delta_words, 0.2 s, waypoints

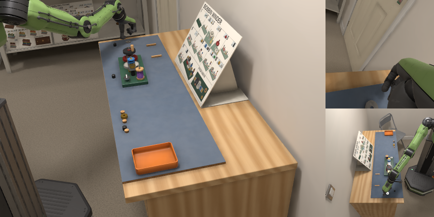R -230 744 1808, 0 100 0, 53 0 85, 23, tips 16 20 107, 17 73 108, 6 43 74, -10 40 66. Base. Camera 780, -4 55 83, 100 6 0

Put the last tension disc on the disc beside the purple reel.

R down 4 close 1t500500500m500501499r500500500 B500500500
